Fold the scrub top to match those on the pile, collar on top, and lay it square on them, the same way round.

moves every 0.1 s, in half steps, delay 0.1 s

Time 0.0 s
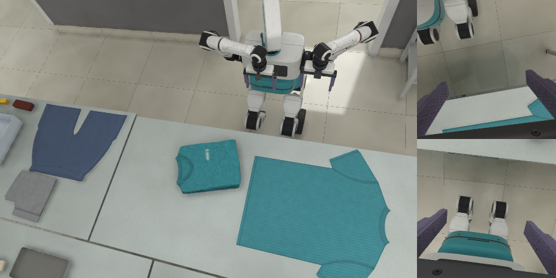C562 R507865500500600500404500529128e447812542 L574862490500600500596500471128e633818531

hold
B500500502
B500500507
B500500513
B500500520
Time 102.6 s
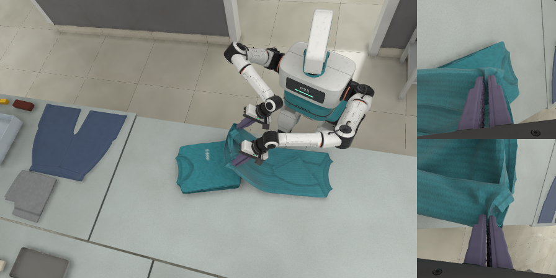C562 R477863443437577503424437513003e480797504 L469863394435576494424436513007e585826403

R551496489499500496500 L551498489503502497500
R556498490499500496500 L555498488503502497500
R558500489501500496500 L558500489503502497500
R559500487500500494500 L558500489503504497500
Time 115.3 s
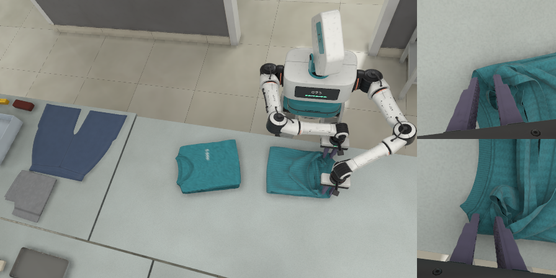C562 R588927422492599494402493517024e521843434 L580926372489599493402490517024e653846410

R522494497 L522494497
R523488499 L522488497499500496500
R520478498 L520476496
R512466498 L512466498
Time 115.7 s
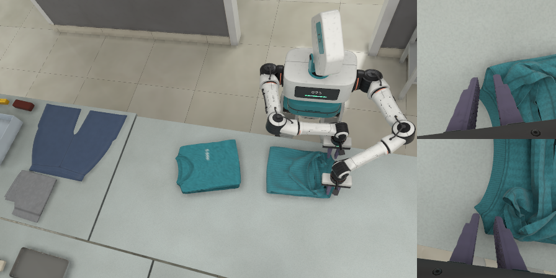C562 R593925421498600493401500517024e521844434 L585925371498600491401500517024e652843410

R506458498 L504458501
R501458497 L500458500
R500476500 L500476500
hold
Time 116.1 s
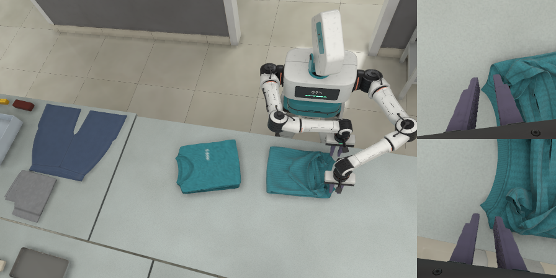C562 R595917421499600493401500517024e522840435 L586917371498600491401500517024e654839411

hold
hold
R485496499500500500476 L487496506502500499476
R470492497497500499500 L475492513504500499500
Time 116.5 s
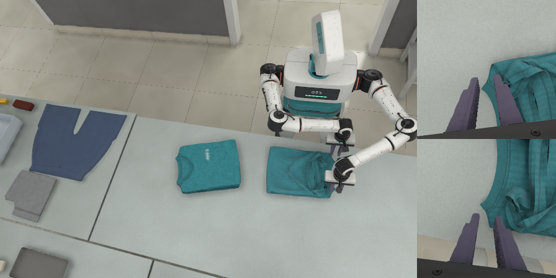C562 R595916421498600493401500517024e522839435 L586916371499600491401500517024e654839411

R459490497496500499500 L466490518506500498500
R455490498496500501500 L460490519506500500500
R450492495496500501500 L456492521506500500500
R444492495494500502500 L452494522506500500500
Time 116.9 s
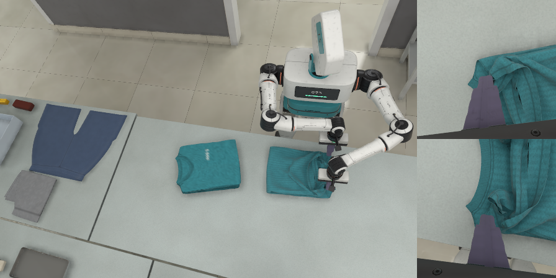C562 R585914420499599490401501517000e514837435 L578914375499600495401500517000e647838410

R440496497494500502500 L447496524506500500500
R439498495494500502500 L447498524506500498500
R437502495496500501500 L447502524506500498500
R438506497496500501500 L445506524
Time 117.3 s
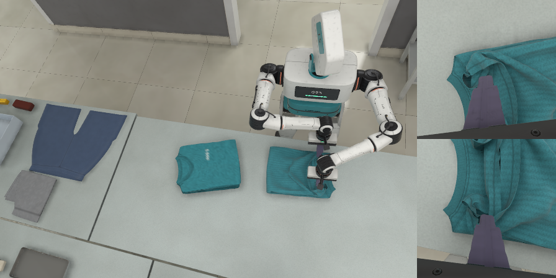C562 R572913419498599485401501517000e501835438 L567913381500600500401500517000e637838409

R442510496494500502500 L446510522504500501500
R444514495 L450514521504500501500
R448516496497500503500 L456516519504500499500
R454516496 L459516516
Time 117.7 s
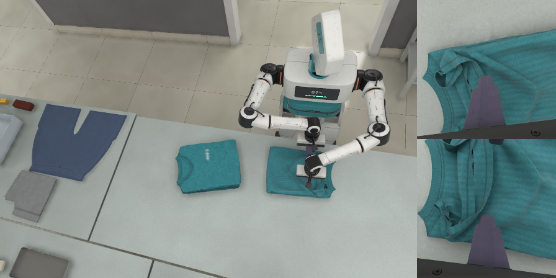C562 R559915418498598482401501517000e489836442 L555915385501600504401500517000e626841409

R461514498496500501500 L465514514
R468512498 L472512511503500501500
R483508499 L483508506
R496504499
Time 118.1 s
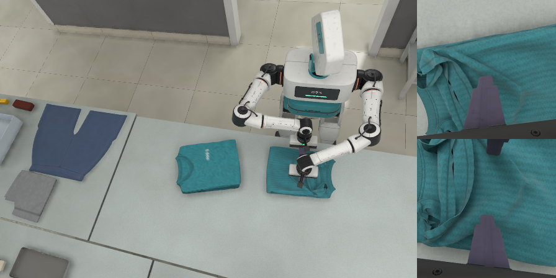C562 R551918418497598480401500516000e481838445 L548918388501600505401500517000e618843411

hold
hold
R501508496 L501508504
R502518493 L505518509
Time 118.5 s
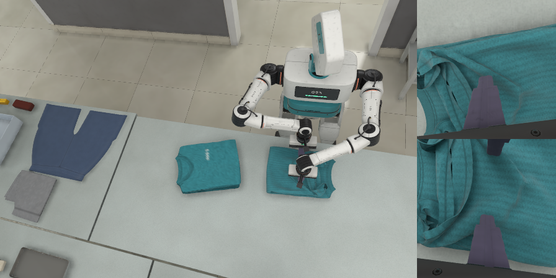C562 R551919418497598480401500516000e481838445 L548919388501600505401500517000e617843411

R504524492498500501500 L508526510
R505524490 L508528510
R507524489e510508492 L511526509
R511522490498500501500e514506491 L513524508
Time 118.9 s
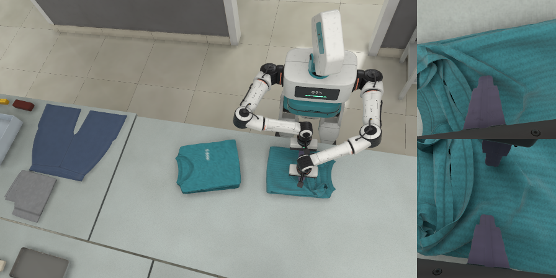C562 R552924416496598479401500517000e482841444 L549924391501600505401500517000e619845410

R514514491e514506491 L515516508
R516508492e518502492 L516506505
R521502493e520502491 L520500502e522490497
R528500495e520504489 L524500503
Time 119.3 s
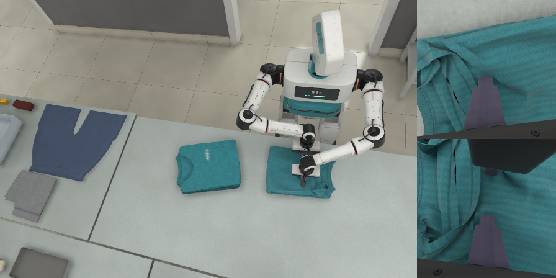C562 R555927414496598478401499517000e486841442 L553927392501600505401500517000e623847409

R531500492e528500489 L529500499
R534502493e530502488 L532502496
R535500493 L536500494
R536500494 L538500494
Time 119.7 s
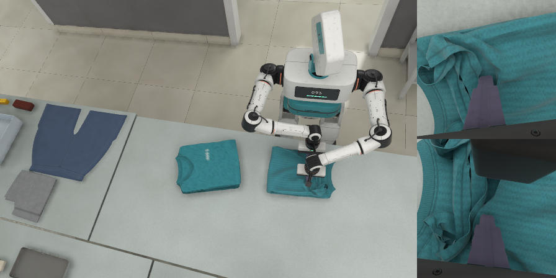C562 R562927412496598478401499517000e492842439 L560927391500600505401500517000e629845409

R539500496 L537502492
R539500496 L537500490
R537500496 L537500490
R535500497 L535500491
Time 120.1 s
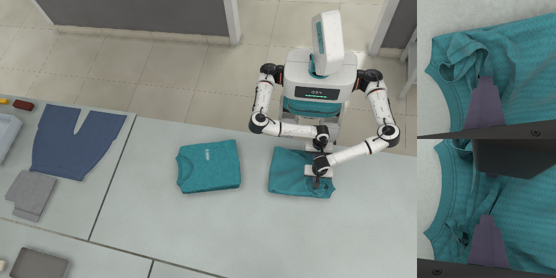C562 R570927411496598479401499517000e500843436 L568927390500600505401499517000e637845408

R534500499 L531500492
R527500499 L525500494
R515500501 L516500497
R504500501499500498500
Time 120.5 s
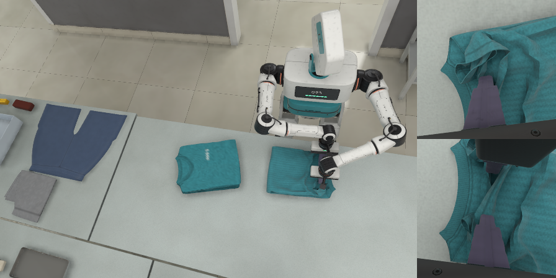C562 R577927411496598478401499517000e507844435 L574927388500600505401499517000e643844409

hold
hold
hold
hold
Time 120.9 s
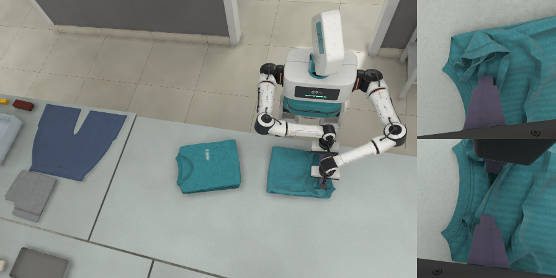C562 R577927411496598478401500517000e507844435 L574927388501600505401500517000e643844409

R512502498 L509502497
R523502494 L519502494
R532502494 L527502493
R534502495 L529502493
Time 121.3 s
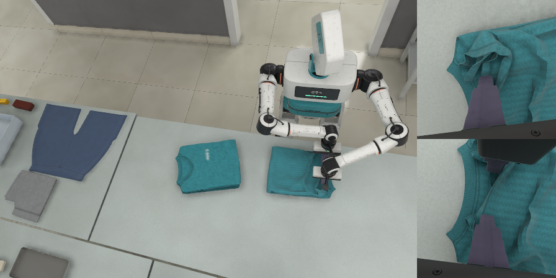C562 R580927410496598478401500517000e510844435 L577928387501600505401500517000e645844409

R536502494 L531502492
R538502494 L533502491
R537502496 L533502491
R535500499 L533502491
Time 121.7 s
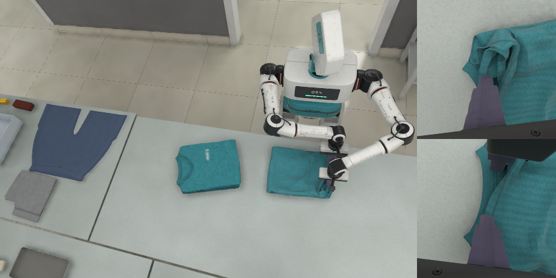C562 R590928409496598478401500517000e520846434 L585928385500600505401499517000e652845410

R532500500 L530502490
R527500499 L528500491
R520500502 L523500492
R515500506 L519500494
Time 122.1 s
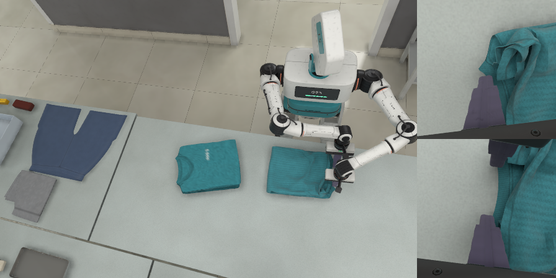C562 R595928409496598478401500517000e525847434 L591928383500600505401500517000e656845411

R508494506 L515494493
R504486507 L512486492
R503476509 L508474487
R501466510502500499500 L505464484
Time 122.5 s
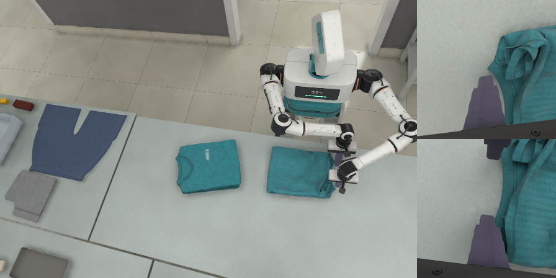C562 R597926410496598478401500517000e526846434 L594926382501600506401500517000e659844412

R499460509 L501458483
R499460509 L499458484e492478501
R499464509 L498462486e492474503
R496470506 L498470488e492484501
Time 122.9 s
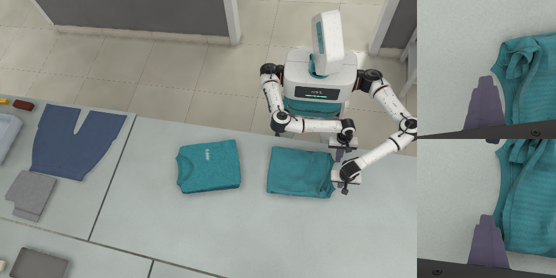C562 R597917412497598479401500516000e525841435 L594917378500600505401499517000e658841412

R497482503 L499482492
hold
hold
hold
R496500501503500501540 L481502500
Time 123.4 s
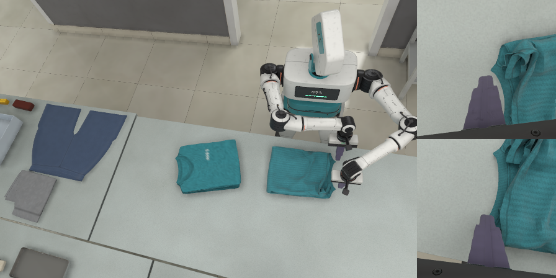C562 R596914413497598479401500517000e525839435 L594914377501600505401500517000e657838412

R492500503 L464502499
R490498501 L455500498
R489498504 L455500498
R489498504 L453500497
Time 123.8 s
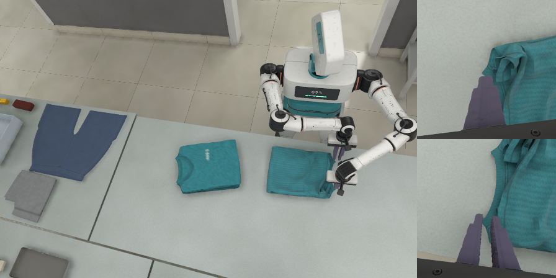C562 R595914413496598480401500517025e524839435 L588914376501600506401500517000e651839411

R486496502502500499500 L451500497
R485496505 L451502497
R485498505 L453502499498500501500
R485498505 L456502500
